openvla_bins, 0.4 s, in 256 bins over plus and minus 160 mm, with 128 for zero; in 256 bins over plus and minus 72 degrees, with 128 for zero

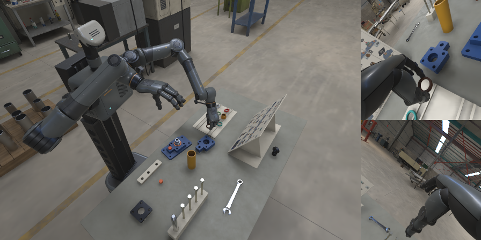R -41 -61 786, 50 75 44, 75 -12 -65, 96, tips 17 -13 122, 29 106 123, 6 107 125, -18 107 121. L 199 39 1339, 1 66 75, -31 -71 63, 22, tips 16 -17 123, 25 -67 125, 6 -44 66, -13 -40 59. Base. Camera 1839, -6 -71 -70

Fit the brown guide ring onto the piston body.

128 128 128 128 128 128 255 128 128 128 128 128 128 128 128 128 128 128 128 66 144 101 125 136 133 17 127 125 128 127 131 127 128 127 126 128 128 127 128 128 128
